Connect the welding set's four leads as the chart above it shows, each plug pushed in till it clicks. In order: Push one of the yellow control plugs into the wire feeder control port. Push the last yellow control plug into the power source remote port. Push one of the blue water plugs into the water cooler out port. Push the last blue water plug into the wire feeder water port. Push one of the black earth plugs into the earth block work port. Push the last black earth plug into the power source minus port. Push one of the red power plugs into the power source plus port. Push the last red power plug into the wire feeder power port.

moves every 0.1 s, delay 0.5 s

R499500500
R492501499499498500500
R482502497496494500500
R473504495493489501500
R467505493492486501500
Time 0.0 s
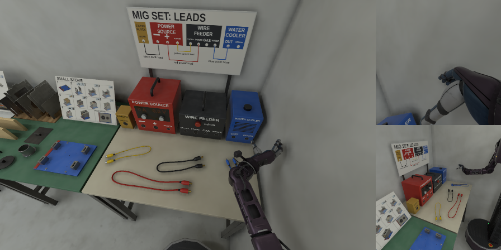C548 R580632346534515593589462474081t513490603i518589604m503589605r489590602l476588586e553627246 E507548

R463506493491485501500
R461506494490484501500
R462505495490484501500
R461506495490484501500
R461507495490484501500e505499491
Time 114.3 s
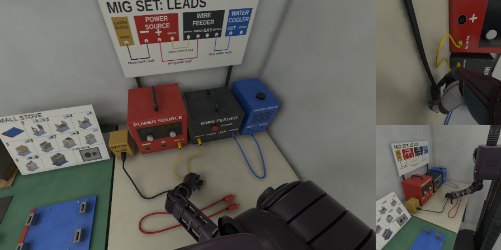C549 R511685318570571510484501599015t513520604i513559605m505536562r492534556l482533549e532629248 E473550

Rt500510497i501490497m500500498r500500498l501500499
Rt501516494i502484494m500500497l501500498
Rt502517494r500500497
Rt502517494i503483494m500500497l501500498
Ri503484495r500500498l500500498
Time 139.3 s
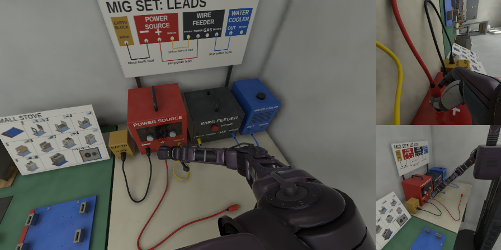C549 R468676355487575565402500481009t513525604i513554605m506538553r491536547l482535543e547607307 E473550

R499499502t499517494i503482493
hold
hold
hold
R501497502
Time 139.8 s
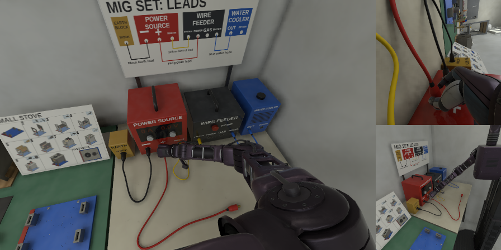C549 R468677357488575565402501481009t515525604i513554605m506538553r491536547l482535543e545606309 E473550

R502495502
R502496503500500500500
R500498504
R499499505
R498499506
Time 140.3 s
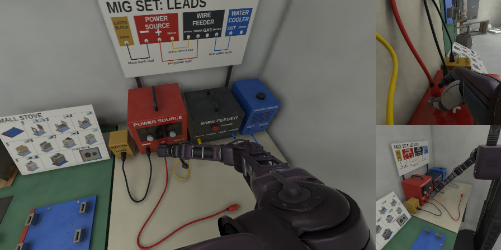C549 R468677358488575565402501481009t515524604i513554605m506538553r491536547l482535543e545606309 E473550

R498499506
R499499505
R499499505
Rt498517495
hold
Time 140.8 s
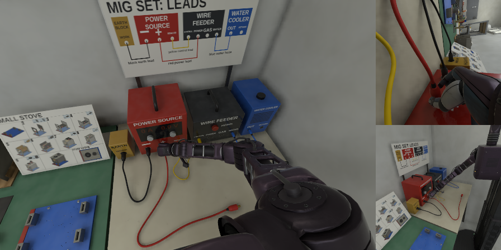C549 R468676359487575565402501480009t514525604i513554605m506538553r491536547l482535543e545605311 E473550

hold
R500499502t498509498i501491498
R501499499t500501500i500501500
R501500491t500498500i500502500
R502501483i500502500
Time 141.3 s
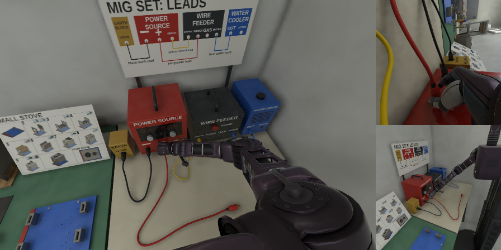C549 R467676360487575565402501480009t515524604i513554605m506538553r491536547l482535543e544605312 E473550

R503500478
R503499479
R502500486t500499500m500499503r500500501l500499503
Rt499499500i500501500m500500505r500498505
Rr500499504l500498505
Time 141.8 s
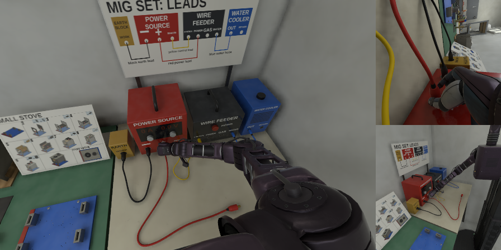C549 R468676357488575565402501480012t514522605i513556605m506538553r491536547l482535543e547607308 E473550

Rm499500505
Rt499506500i500496500m499499505r500499505l501499504
R500499499
R501499499
Rt500505500i500495500
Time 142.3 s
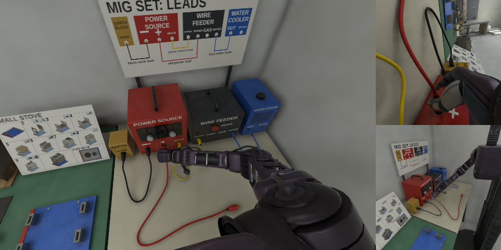C549 R469676350488575565402501480013t514521605i513557605m506537557r492535550l482534545e550609305 E473550

Rt500505500
Ri500495500
Rt499505500i500495500
R499499502t499505500i500495500
R499499504t500504499i501496499
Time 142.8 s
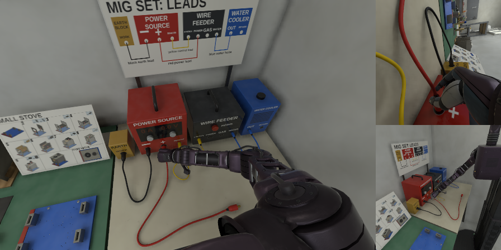C549 R470676350488575565402501480006t513527605i513553605m505537562r492533556l482533550e551609305 E473550

R499499506500500500500t500511496i502489496m500500499r500500498l500500499
R499499508t501517493i503483493m500500497l500500498
R499498509t501520492i503480492r500500497l501500498
R498498510m500500497l501500498
R498499511m500500497r500500498l501500498
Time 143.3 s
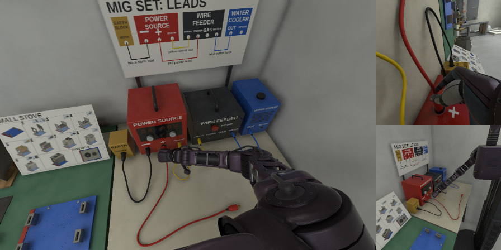C549 R469676351488575565402501480000t513531605i513549606m505537562r492533556l482533550e550609305 E473550

R497500512r500500498l500500498
R497500514m501500497r500500498l500500498
R497501513
R497500514m500500498r500500498l500501498
R496500516m500500498r500500498
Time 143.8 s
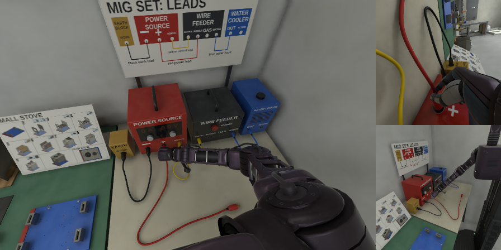C549 R469676352487575564402500480000t515532605i514548606m505537559r492533553l483533547e549607308 E473550

hold
hold
Rm500501498r500501499l500501499
hold
hold
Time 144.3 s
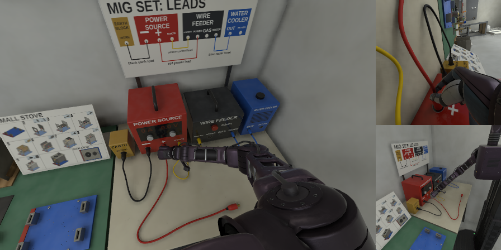C549 R469676355487576564402500480000t515532605i515548606m505537555r492533550l482533545e547607310 E473550

R498500511
R499501507r500501499
R500501503
R501501500
R501501499
R501500497r499501499
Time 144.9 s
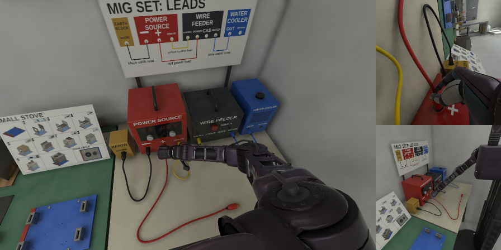C549 R469675355487576564402501480000t515532605i515548606m506538552r492534548l482535543e547607310 E473550

hold
hold
Rt501519493i503481492r500501500
R500500499t500511496i502488495m500500502r500500501l500500501
R500499499t499496499i500503499m500499506r500499503l501499504
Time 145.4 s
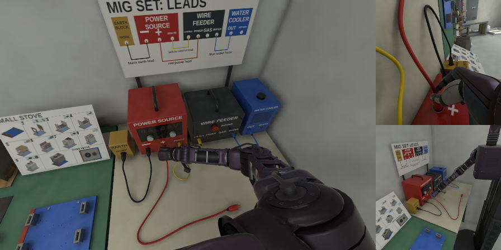C549 R470675352487575565402501480000t514532605i514548606m506538552r492535547l482535543e550608306 E473550

R500497498t499486499i499512499r500498507l500499504
R500490494t499484499i499513499m500499507r500499504l500499505
R502482488t499487500i499511500
R505476480t500494500i500505500m500499503r500500502l501499502
R511472473500502501500i500501500m500500502l501500501
R523473467498507502500
R535475464496512504500r500500502l500500501
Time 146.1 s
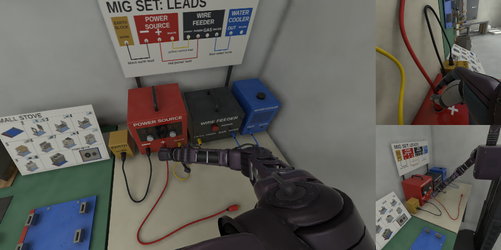C549 R470675351488575565402501480008t513525604i513555605m506537558r491534552l482534547e552608305 E473550

R543482463495516505500e544497463
R547489463494520505500
R545496465495523504500t500501500
R542500468495525503500
R541501470496526502500
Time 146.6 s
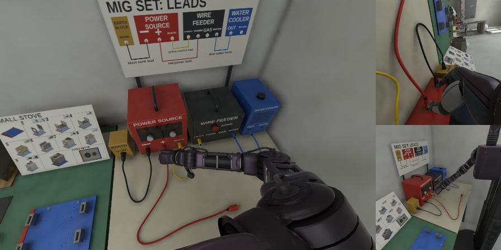C549 R478662338490576564401498487021t513516604i513562605m506536562r491534554l482533550e568607296 E473550

R539502472497525500500
R537504473498526499500
R534506474498526498500
R532507477499525496500
R532508478500526495500e494503459
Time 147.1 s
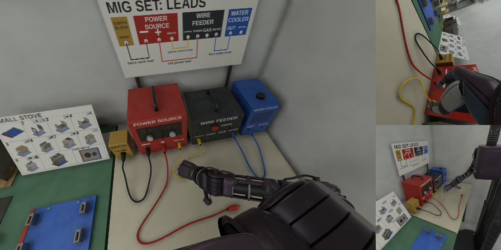C549 R502658320508582556404491527020t513517604i513562605m506536562r492534556l482533550e585606272 E473550

R532510478501526494500
R532511476501525493500
R530512475502524491500e479503452
R527513477502522490500e470505448
R522516481502519491500e466506454
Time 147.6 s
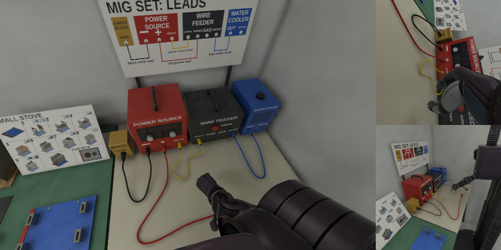C549 R522660306533584544426494567020t513517604i513562605m506536562r491534556l482533550e586606248 E473550

R516518485502516492500e467507467
R509520492501512493500e472509483
R504519497501508495500
R500512500
R499505500
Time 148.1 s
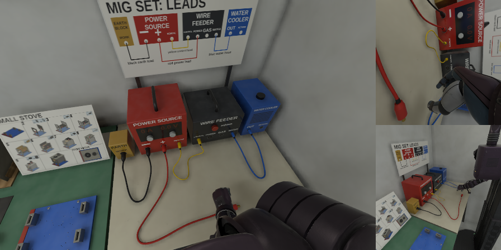C549 R539665294559577526460499592020t513517604i513562605m506536562r491534556l482533550e574608224 E473550

hold
hold
hold
hold
hold
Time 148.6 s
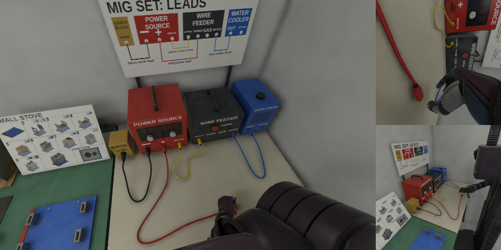C549 R544673290568571518475500597020t513517604i513562605m506536562r491534556l482533550e566611220 E473550

hold
R498500502
hold
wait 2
R503508501500501499500
R507515501500502499500
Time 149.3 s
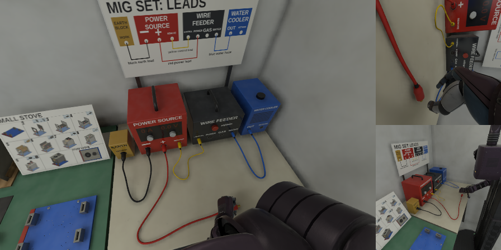C549 R544673291568571518475500597020t513517604i513562605m506536562r492534556l482533550e566611220 E473550

R508518501500502500500
R505518501500502500500
R502516501
R500513501
R499510500
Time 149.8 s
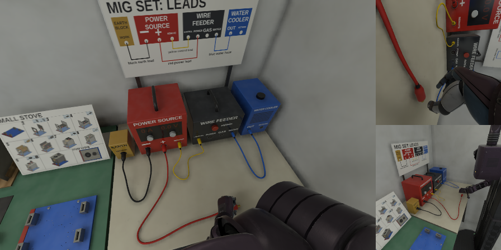C549 R545677291569570517476500597020t513517604i513562605m506536562r491534556l482533550e565612221 E473550

R498507500
R499504500
hold
hold
hold
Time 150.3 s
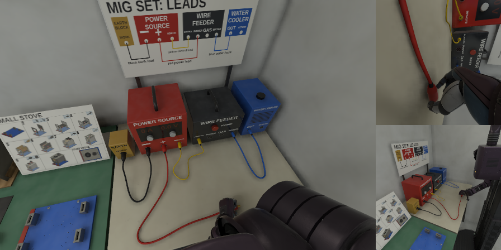C549 R547685291569570516478500598020t513517604i513562605m506536562r491534556l482533550e563614223 E473550

R498499500
R498498501
hold
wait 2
Rt500504500i500496500
hold
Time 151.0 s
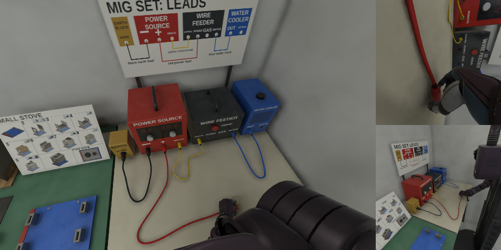C549 R547685291569570516478500598020t513517604i513562605m506536562r491534556l482533550e563615224 E473550

Rt500504500i500496500
Rt500503500i500496500
Rt500503500i500496500
Rt500503500i500496500
Rt500503500i500495500
Rt500501500i500497500
